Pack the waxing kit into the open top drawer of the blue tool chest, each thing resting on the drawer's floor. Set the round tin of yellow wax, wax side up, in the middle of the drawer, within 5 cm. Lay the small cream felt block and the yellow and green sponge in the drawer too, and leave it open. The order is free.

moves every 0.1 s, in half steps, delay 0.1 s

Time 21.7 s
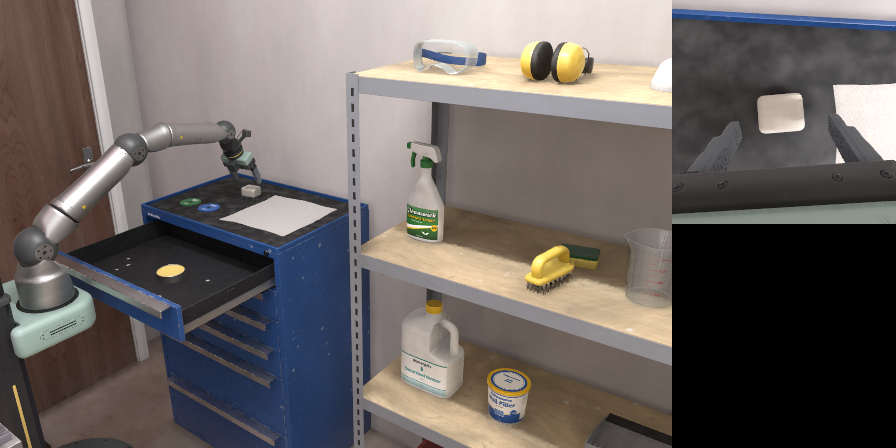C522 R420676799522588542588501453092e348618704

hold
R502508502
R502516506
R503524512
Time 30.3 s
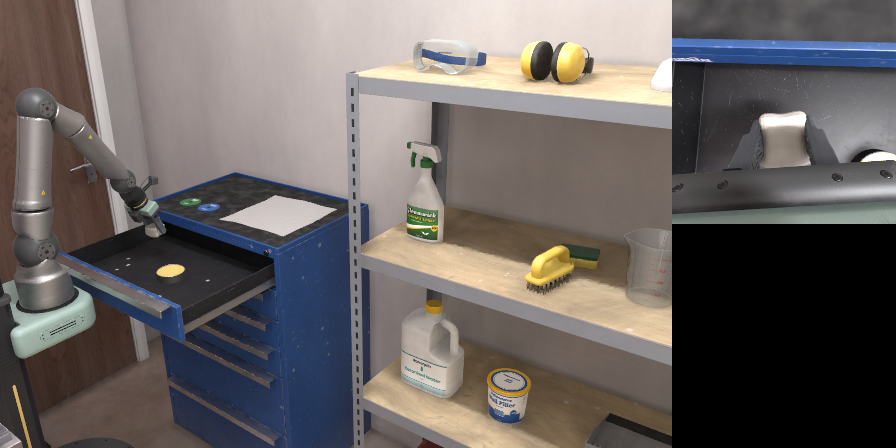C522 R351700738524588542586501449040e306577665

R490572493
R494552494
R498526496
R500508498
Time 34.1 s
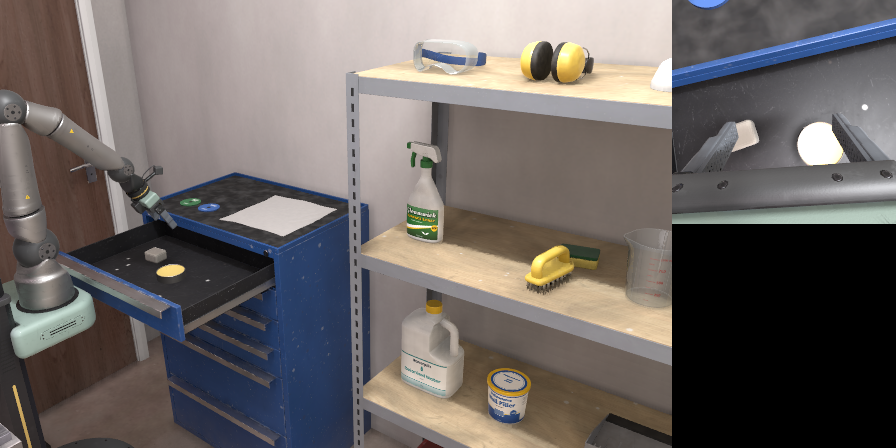C522 R366681716538586535568500426100e294575644

R553472457502520498500
R538478468500514498500
R519488483500508498500
hold
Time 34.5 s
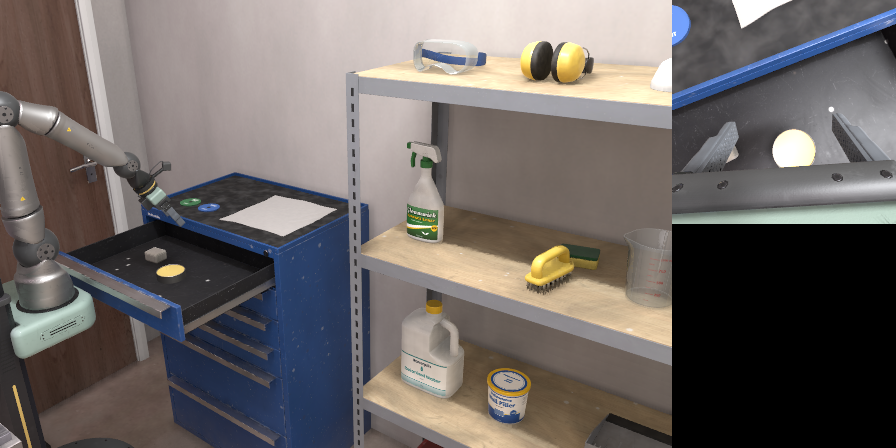C522 R376675707544584531557501418100e292575641

hold
hold
E509501
E532505
E565510
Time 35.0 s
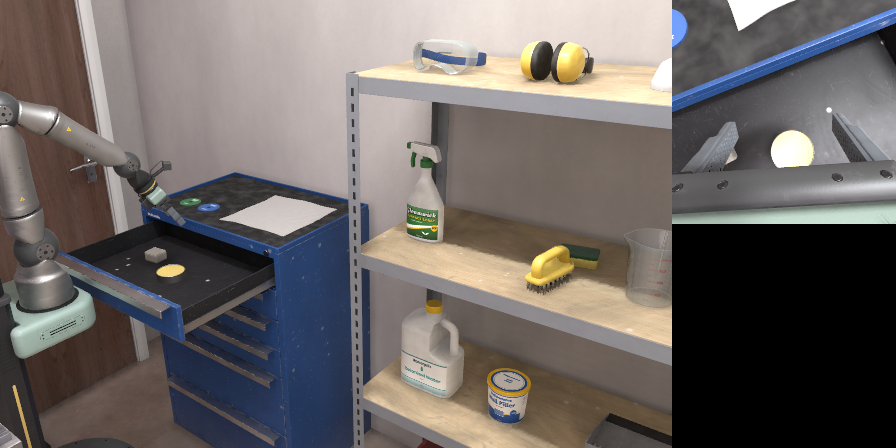C522 R376675707544584531557500418100e292575641

E596515
E615519
E619519
E604517
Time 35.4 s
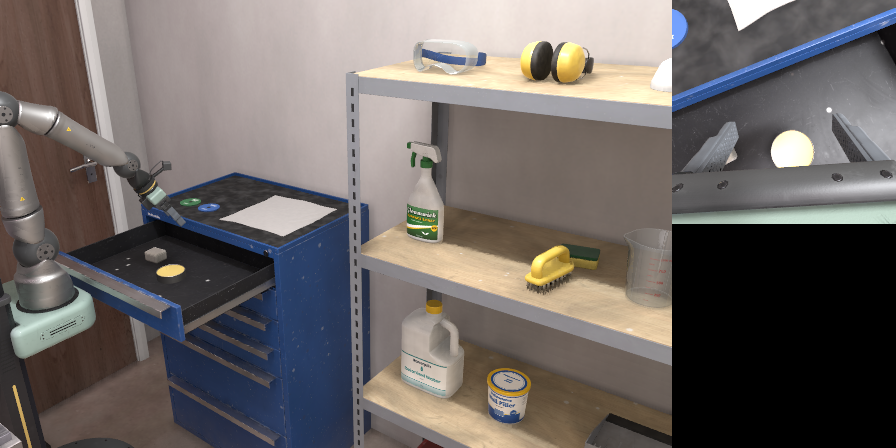C522 R376675707544584531557500418100e292575641

E574512
hold
hold
hold
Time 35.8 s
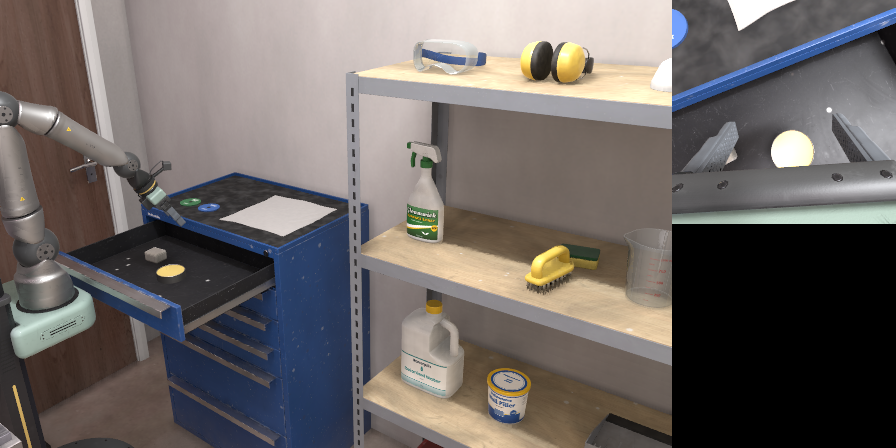C522 R376675707544584531557500418100e292575641

hold
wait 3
B500499500
B500496500
B500491500
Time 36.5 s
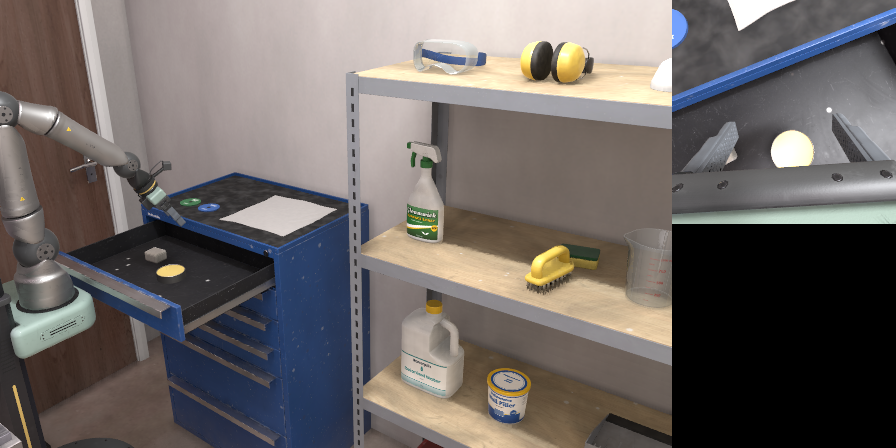C522 R377675707544584531557500418100e292575641

B500487500
B500482500
B500478500
B500474500
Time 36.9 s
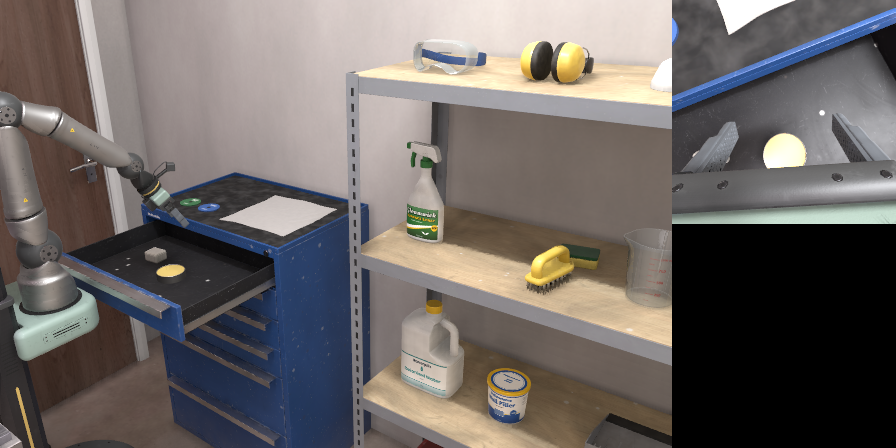C522 R382675703544584531557500418100e298575636

B500469499
B500465499
B500461500
B500458500
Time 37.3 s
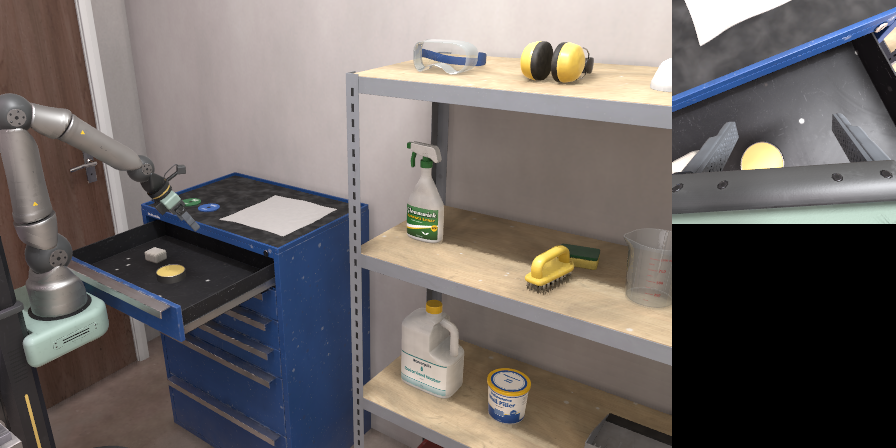C522 R393675694544584531557500418100e310575626

B500454500
B500451499
B500448499
B500444499
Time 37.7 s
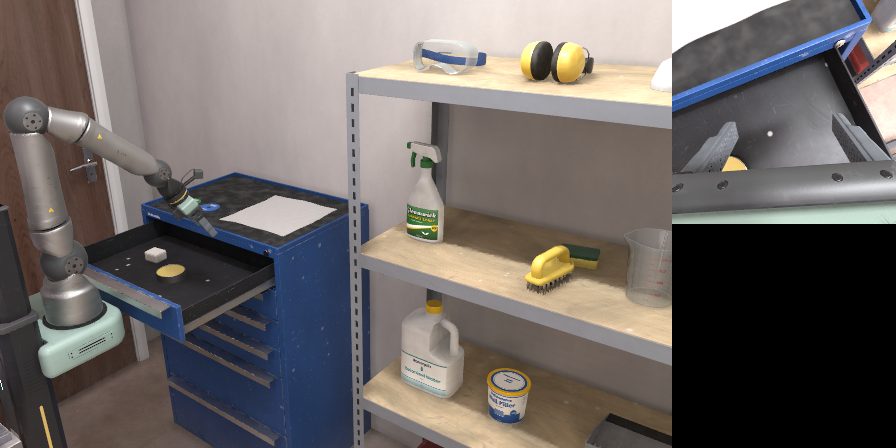C522 R409675681544584531557500418100e327575613

B501441500
B501439500
B500436499
B500434499
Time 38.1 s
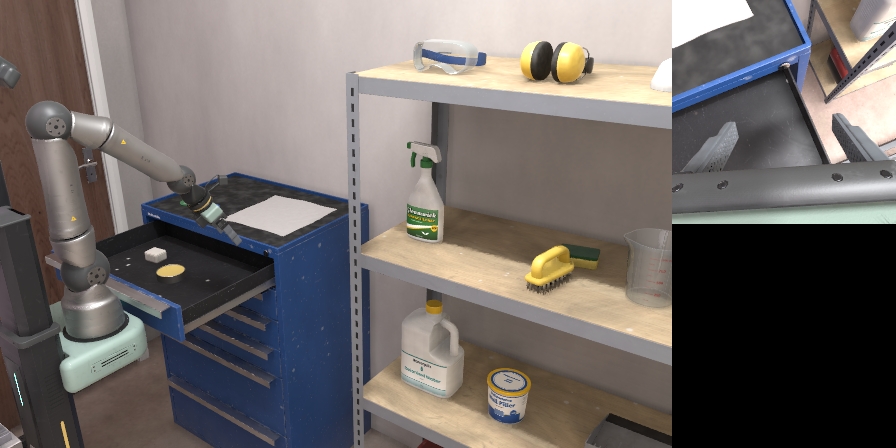C522 R430675665544584531557500418100e348575596

B500432500
B501431500
B501429499
B500428499
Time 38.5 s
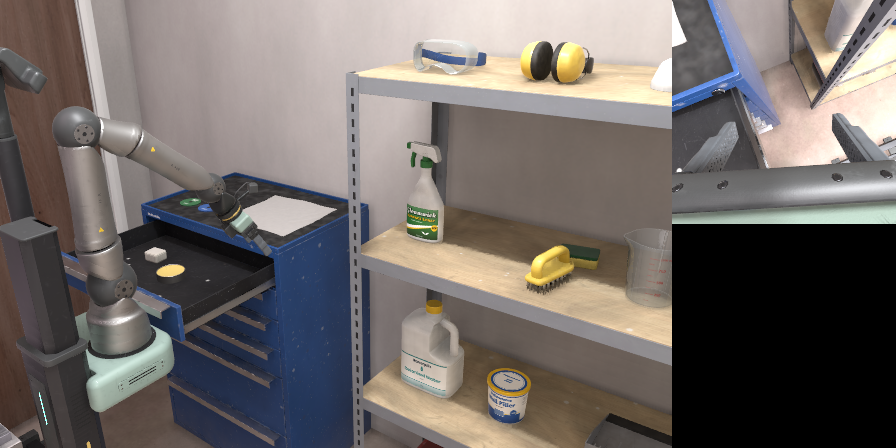C522 R454675646544584531557500418100e372575577

B500427499
B501426499
B501426499
B500426500
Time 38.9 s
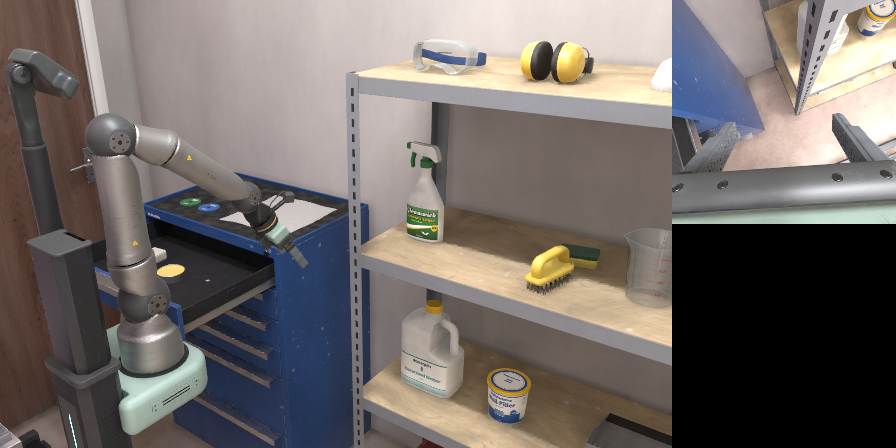C522 R480675625544584531556500417100e398575557

B501427500
B501427499
B500427499
B501429499
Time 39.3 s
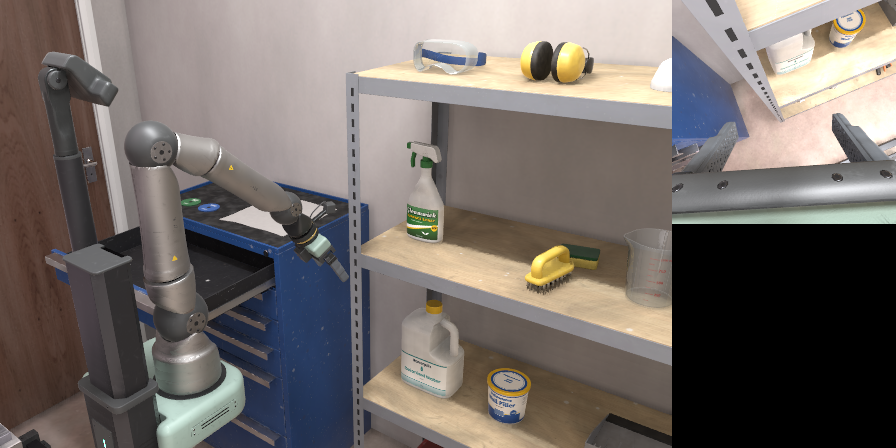C522 R506675605544584531556500417100e424575537

B501430499
B501432500
B501434500
B501436499
